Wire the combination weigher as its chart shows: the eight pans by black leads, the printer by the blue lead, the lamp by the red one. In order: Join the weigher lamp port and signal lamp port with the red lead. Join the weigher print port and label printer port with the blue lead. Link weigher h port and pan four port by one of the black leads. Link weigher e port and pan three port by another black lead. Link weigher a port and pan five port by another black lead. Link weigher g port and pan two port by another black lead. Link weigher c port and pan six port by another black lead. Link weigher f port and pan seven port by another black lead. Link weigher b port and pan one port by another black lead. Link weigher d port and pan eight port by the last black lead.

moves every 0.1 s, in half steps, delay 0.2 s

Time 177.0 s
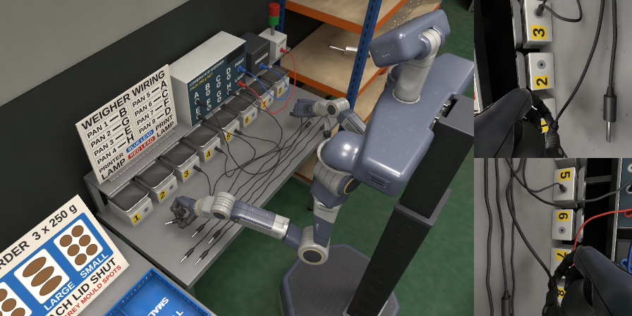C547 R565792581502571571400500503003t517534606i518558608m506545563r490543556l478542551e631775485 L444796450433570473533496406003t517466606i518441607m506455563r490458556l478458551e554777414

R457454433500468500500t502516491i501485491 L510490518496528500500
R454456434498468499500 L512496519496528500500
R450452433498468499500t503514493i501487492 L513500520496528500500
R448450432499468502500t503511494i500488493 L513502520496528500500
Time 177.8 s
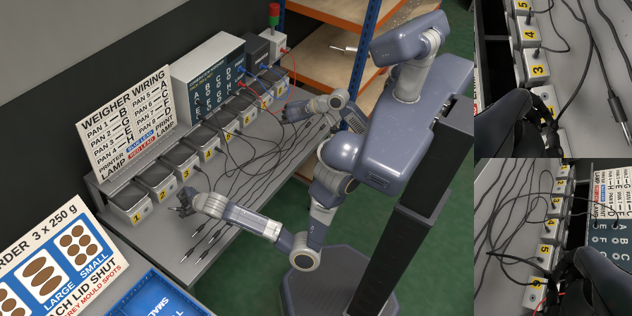C547 R544771550468571563410500455002t517534607i520558609m506545563r490543556l478542551e634778498 L448793460428569498492489401003t517466606i518441607m506455563r490458556l478458551e547775408

R451452439499468502500t502510495i501492495e456482623 L513502520496528500500
R449456449498470499500t501509495i501493496 L514502518496528500500
R443462467498474499500t501510495i501491495 L513502520496528500500
R435472490499478502500t501512494i502490494 L512504522494528499500
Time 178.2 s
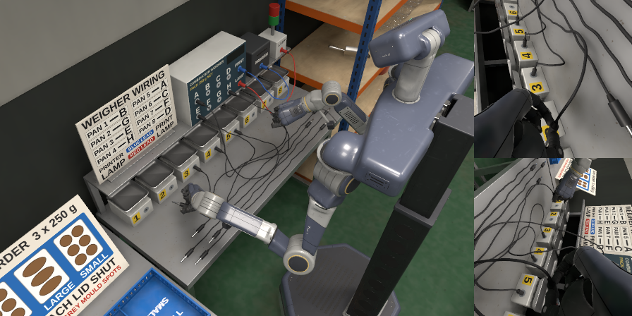C547 R533760535455571554423500436003t518533607i519558608m506545563r490543556l478542551e626777524 L450794465429570511471485405003t517466606i518441607m506455563r490458556l478458551e543773404

R428484516499482502500t501514493i502488493 L508506524496528500500
R426492539499486502500t501515491i503487492 L506510525497526498500
R425496552499488502500t501517490i503486491 L502516527497526498500
R426498558499490502500 L497520531496524500500
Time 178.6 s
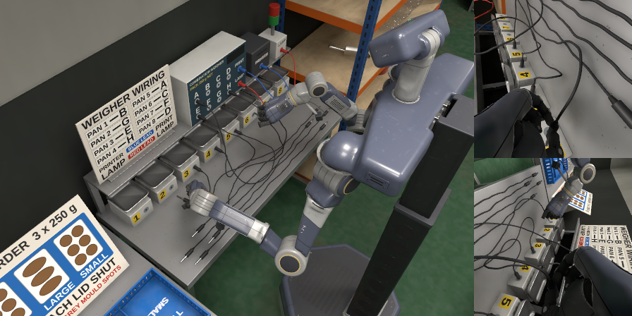C547 R518754532447572546435501424003t518533607i518558608m506545563r490543556l478542551e613768542 L452795470433570523452482414003t517466606i518441607m506455563r490458556l478458551e536770402

R430500555501492503500 L490522531497518501500
R438502551501494503500 L484520530497514501500
R450504542499496502500 L481514526
R463504533 L481508519500504500500
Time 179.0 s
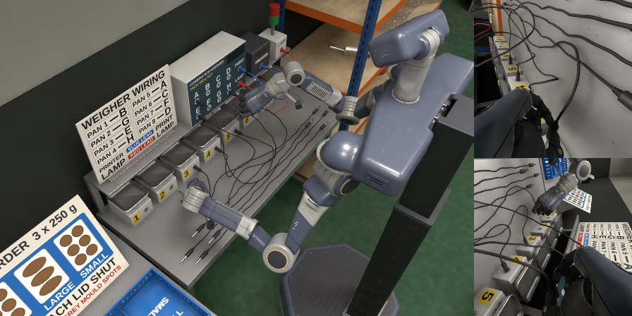C547 R501754543444572541442501419003t518534607i519558608m506545563r490543556l478542551e604760551 L451800477438572532438480424003t517466606i518441607m506455563r490458556l478458551e528766403

R476504523 L485502512
R488502511t502514492i502487492 L493500507
R497500505t501510495i501491495 L498498503
Rt501508496i500493496 L502498501
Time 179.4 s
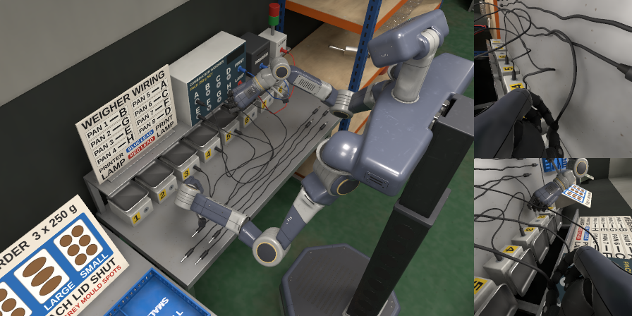C547 R491755550443572539443500418003t518534607i519558608m506545563r490543556l478542551e599755553 L447803482440572534434480428003t517466606i518441607m506455563r490458556l478458551e522763405

Ri501493496
hold
hold
hold
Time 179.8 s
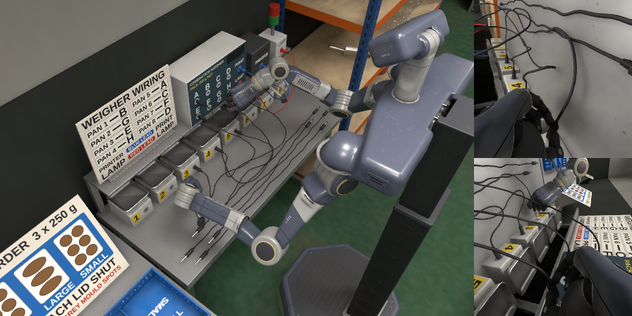C547 R490755551443572540443500418003t518533607i518558608m506545563r490543556l478542551e599755553 L446803482440572534434480427003t517466606i518441607m506455563r490458556l478458551e521763406

R504498500
hold
R503500502
hold
hold
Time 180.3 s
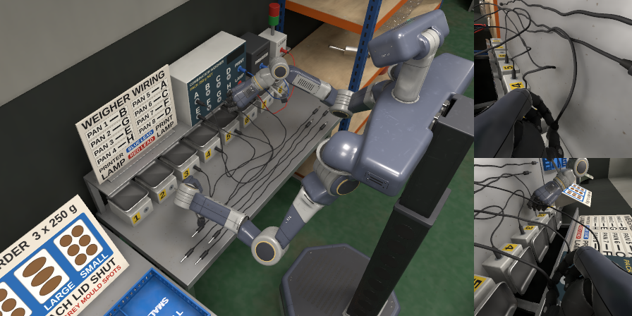C547 R491755551443572540443500418003t518534607i519558608m506545563r490543556l478542551e599755553 L446803482440572534434480427003t517466606i518441607m506455563r490458556l478458551e521763406

R503498499
R500496500499500497500 L501498503498498499500
R499496502495502492500 L497496505496494495500
R495496504492502490500 L494496506494492494500
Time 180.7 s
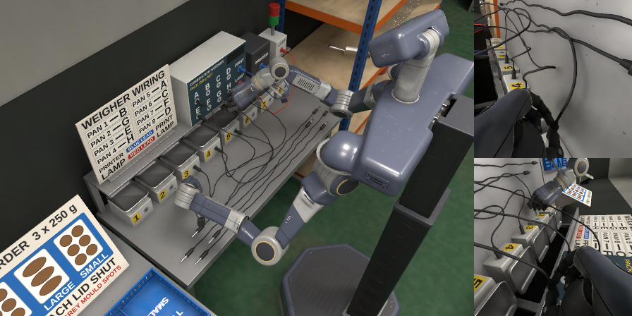C547 R491755551443572540443500418003t518534607i519558608m506545563r490543556l478542551e599755553 L446803482440572534434480427003t517466606i518441607m506455563r490458556l478458551e521763406

R491496506494502491500 L493496507494492494500
R491496506494502494500 L493496507496494495500
R496498507 L493498507
R496498507 L496498507
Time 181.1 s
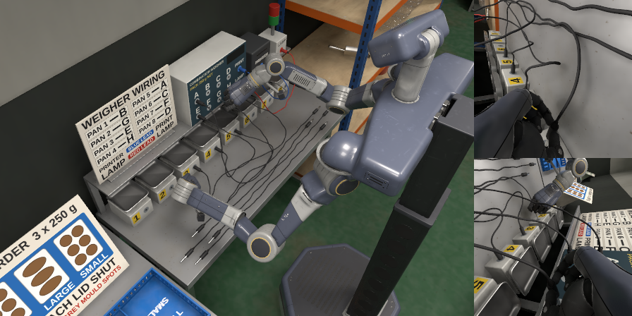C547 R489755552448577537442500419003t518534607i519558608m506545563r490543556l478542551e595752555 L445802484442576528438480425003t517466606i518441607m506455563r490458556l478458551e518761407

R494498506503500502500 L494498506501500503500
R494498506 L494496506
R495498504501500503500 L497496505502502501500
R499498502501500503500 L499498502502502501500
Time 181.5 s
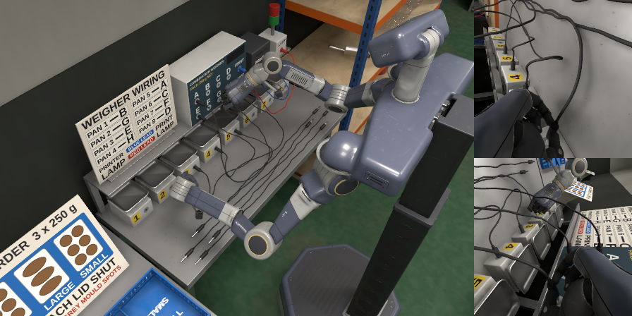C547 R487755554448577537441500419003t518534607i519558608m506545563r490543556l478542551e594750555 L443802485441576527438479424003t517466606i518441607m506455563r490458556l478458551e516760409

hold
hold
hold
hold
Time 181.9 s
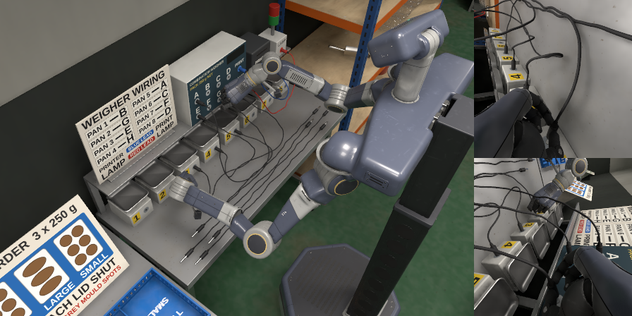C547 R486755554448576538441500419003t518533607i519558608m506545563r490543556l478542551e594750555 L442802486441576528437480425003t517466606i518441607m506455563r490458556l478458551e515760409

hold
hold
hold
R498498503 L501498503
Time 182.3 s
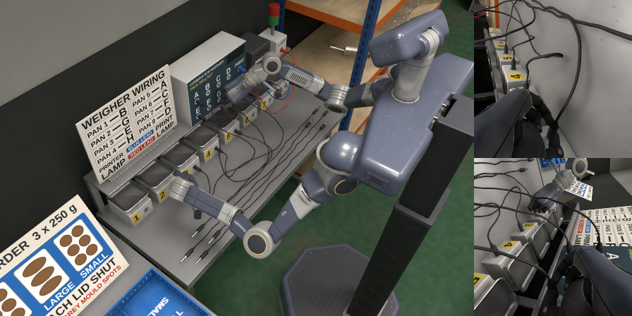C547 R486755554448576538441500419003t518533607i519558608m506545563r490543556l478542551e594750555 L442802486441576528437480425003t517466606i518441607m506455563r490458556l478458551e515760409

R496498507 L497498505
R495496508 L493498507
R495498508t500510495i501492495 L493498507i501507497r500499500
R496500507t500511494i502490495 L494498506t501491496i502508496
Rt500509496i502492496 Lt500493497i501507497
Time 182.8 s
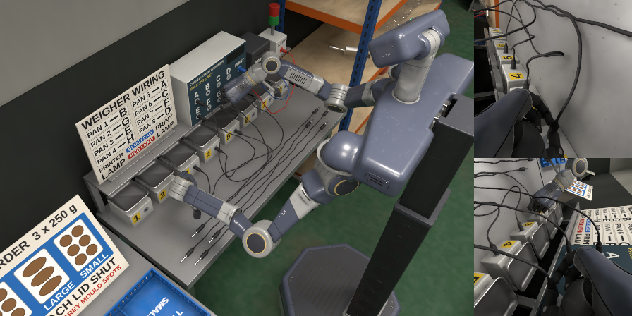C547 R486755555448576538442500419003t519533607i519558608m506545563r490543556l478542551e593749555 L441802486441576528437480425003t518466606i518441607m506455563r490458556l478458551e514759410

Rt500503499i501497499 Lt500497499i500502499
Rt500499500i499501500 Lt500501500i500499500r500501500
Rt500497501i499502500 Lt500503500i500497500
Rt500496501i499504500 Lt500504501i500496500
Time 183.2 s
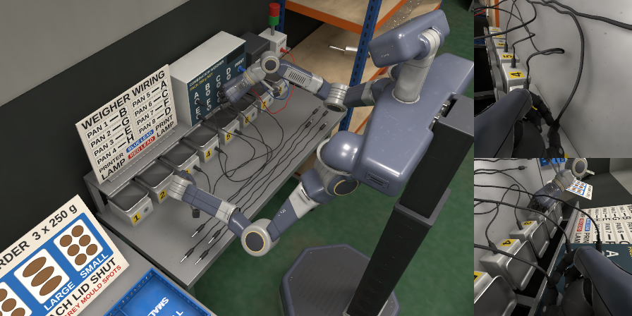C547 R485755556448576538442500419003t519534606i519558608m506545563r490543556l478542551e592749555 L441802487441576528437480425003t518466606i518441607m506455563r490457556l478458551e514759410

Rt500496500i500504500 Lt499503500i499497500
Rt500498499i500504500m500499503r500499502l500499501 Li499498500m500501504r500501503l501502502
Rt499500499m500499507r501496504l501497503 Lm500502507r500501504l500502505
Ri499501500m500498507r500499505l500499504 L504498498i500499500m500502507r500503505l500501504
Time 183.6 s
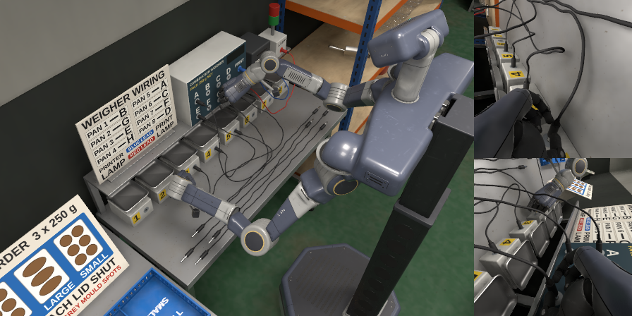C547 R485755556448576538441500419009t519530607i518562608m506545563r490543556l478542551e592749555 L440802487441576529437480425008t518470606i518438607m506455563r490458556l478458550e514759410

R510502495502502504500m500500506r500499503l500499503 L510500492504500505500m500500506r500501506l500501506
R518502490505504508500m500500505r500501505l500501504 L516502486506498509500m500499505e526516481
R523502486508506510500l501499504 L520500484508498510500r500499503l501501504
R521500485506506509500l501499504 L518498486506500509500r500500502
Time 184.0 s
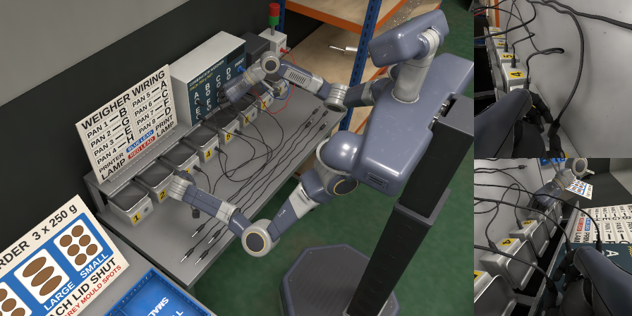C547 R485755555447576539441500419009t518529606i518564608m506543570r490541560l478540555e593750555 L441803486440574529438480424008t517470606i518436607m506457571r490461562l478460556e515760410

R514500492504502505500r500500502 L510500492504500505500
L504500498r500500501
Rr500499501
Rm500500501r500499501
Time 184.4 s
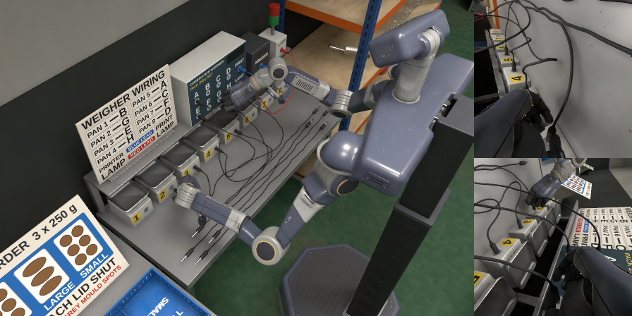C547 R489755553444571544438500421009t518530606i518564608m506543573r490541564l479539559e598755553 L444802484436569532440480423009t517470606i518436608m506456574r490460566l479461559e522764406

Rt500504500i501496500 Lt500496500i500504500
Rt500505500i501495500 Li500505500
Ri501495500
Ri500496500 Lt500498500i500504500
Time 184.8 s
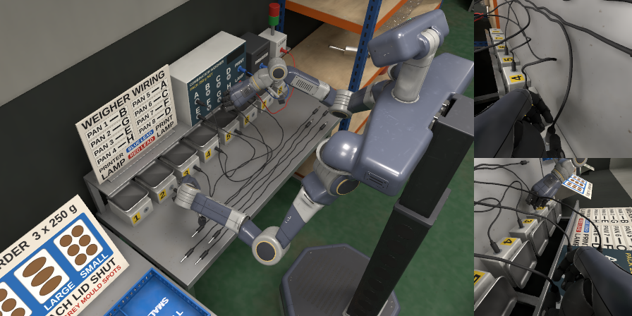C547 R489755553444571544439500421008t518530606i518563608m506543574r490540566l479539559e598755553 L444803484436569532440480423008t517469606i518437608m506456574r490460566l479461560e522764406

Rt500502500 Li500503500
Lt500498500
Rt500502500 Lt500498500
Rt500501499i501496498m500501499 Lt501499499i501503498r500500499
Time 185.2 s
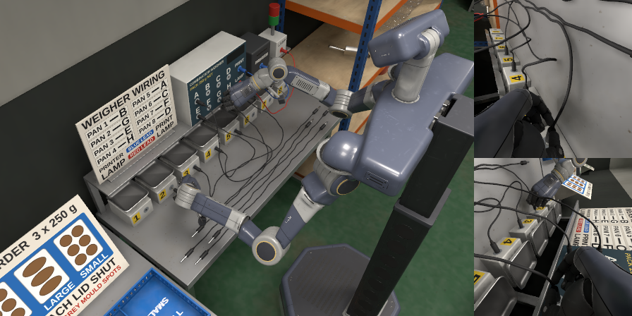C547 R489755553444571544439500421001t518535606i518558608m506543574r490540566l479539559e598755553 L444803484436569532440480423001t517465606i518442608m506456574r490460566l479461560e522764406

Rt501506496i502491495m500500497r500500497l500501498 Lt501494496i502508495m500500497r500500497l500499498
Rt501510494i502488493m500500497l501500497 Lt502490494i503512493l501500497
Rt500506497i501492496m500500497r500500497l501501497 L502498501t501494496i501508496m500500497r500500497l501500497
R498500503i499493497m500500497r500500497l501501497 L498498503t501492496i502509496m500500497r500500497l501500497
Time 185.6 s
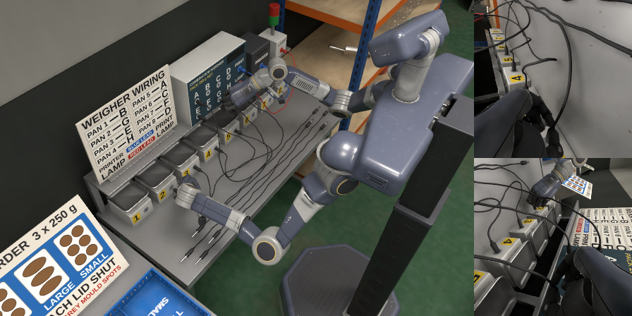C547 R489755553444571544439500421000t518537606i519556607m506544573r490540565l479539559e598755553 L444803484436569532440480423000t518464605i519444607m506456573r490460565l479461559e522764406

R494500506t500503499i497497499m500500497r500500497 L491498506m500500497r500500497
R489498510m500500497r500500497l500500498 L487498509m500500497r500500497l500500498
R486498515t501502500i501498500m500500497r500500497l500500498 L488498511t500492497m500500497r500500497l500500498
R487498518t500501500i500498500r500501498 L485498512t500493498i500507497m500500497l500500498
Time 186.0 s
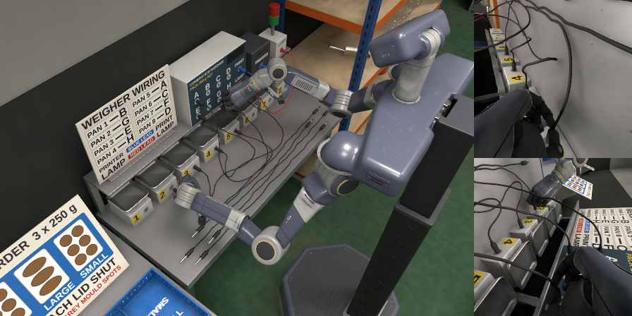C547 R488756553444571543439500421000t517537605i519553607m506543569r490540561l479540555e597755553 L443803484436570532440480423000t518464605i520445607m506456569r490460561l479461555e521763407

R486496519t499500501i500499500m500501499r499501500 L483498513t500494498m500500497r500499498l500499498
R483496520m500500502r499501502l500500501 L480498516t500495498i500506497m500500497
R482496524t499500501m500500503r500500503l500500502 L480500516m500499498r500499499l500499499
R485496524i500500501m500500504r500500503l500500503 L482498510t499496499r499499499l500499499
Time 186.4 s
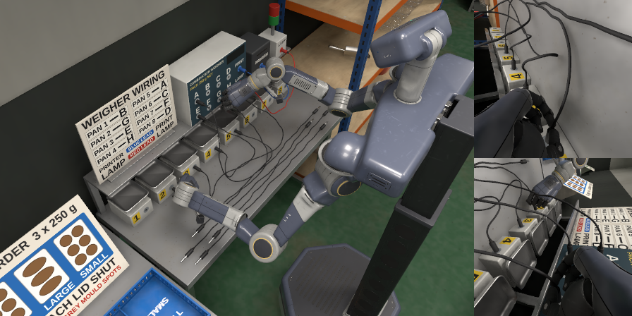C547 R487756554444571543439500421000t519537605i519553607m506544566r490541559l479540553e596753553 L442803485436570532439480423000t519463605i520445607m506456565r490460558l479461553e519762408

R489496521 L484498507i500505498m500499499
R492494516t499500501m500500502r500500502e496490510 L484496507i500506498r500499499l500499499
R490494515l501499501e496488510 L485494509501498503500t499495498r500499499
R489494514i500499500 L485496512t500494498i501507497
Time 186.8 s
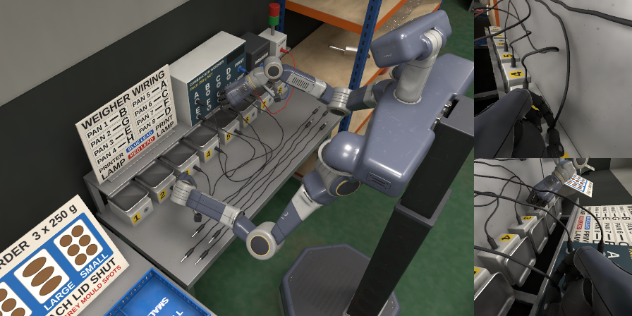C547 R485756556444571543439500421000t519537605i519554607m507544570r490541562l478540556e595752554 L440803487436570532439480423000t519463605i520444607m506455563r490459557l478459552e517761409

R489496514 Lr500498499
Rr500500499 L485498509
R493498515 L484500507t499493497i500508497
R497498512t499501500i500499500m500500499l500501499 L488500504t499492497
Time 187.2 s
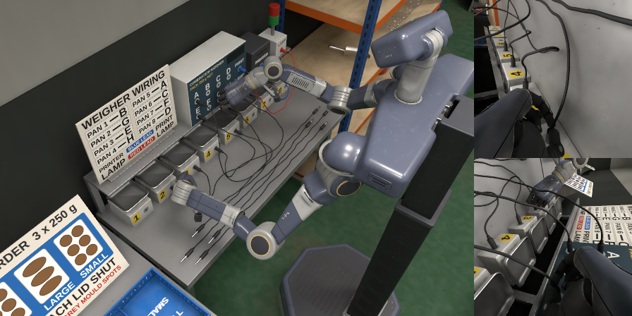C547 R485756556444571543439500421000t519536605i520554607m507544571r490541563l479539557e595751554 L440803487436570532439479423000t519464605i520445606m506455563r490458556l478458551e517761410

R501496506i500498500r500500499 L494498501
R506496501m500500498r500500498l500501498 L499494497i502509497
R511494497t499501500 L504494493
Rt499499501i500501500m499500500r499500500l500499500 Lt499496498i500504498m500501503r499501502l500501501
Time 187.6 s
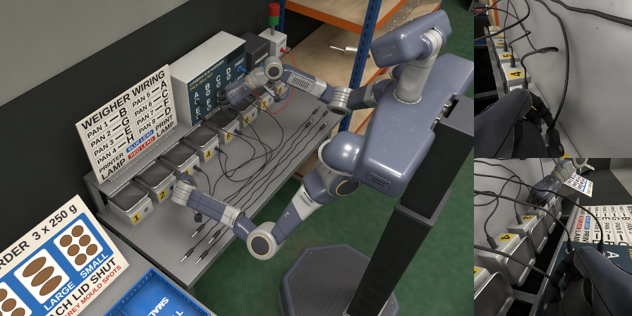C547 R485756556444571543439500421000t519537605i519554607m507544570r490541562l479540556e596752554 L440803487436569532439480423000t519463605i519445606m506455563r490457556l478458551e518761409

Rt499496502i499506500m500500503r500500502l500500502 Lt499503502i498496499m500501506r500502505l501502505
Rt499493502i498509500m500500505r500498503l500500502 Lt499508502i497491500m500502508r500504507
Ri499508500m500499503r500499503l500500502 Lt500509503i499491501m500501508r500502507
R504500498t500497500m500500502r500500502l500500502 Lt500506501i499493501m500500505l500500502
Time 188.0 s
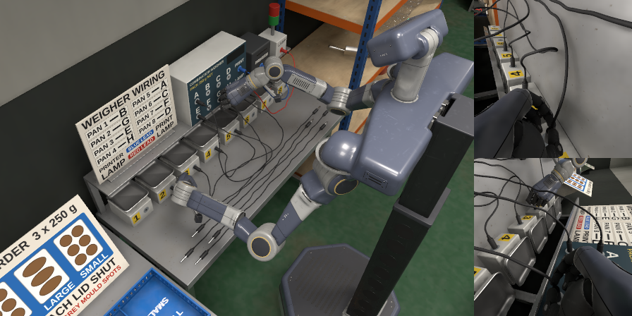C547 R486755556444570544439500421000t518535606i519557608m506543570r490541562l478540556e596753554 L440803486435569532440479423000t518463605i519444607m506456566r490458558l478460552e519762408

Rt500499499r500500502 Lt500502500i500498501r500499503l500500502
Rr500501502 Lt500500499m500499502r500500502
R503496499 L504498500l500500502
R504490498l501499501 L508492498
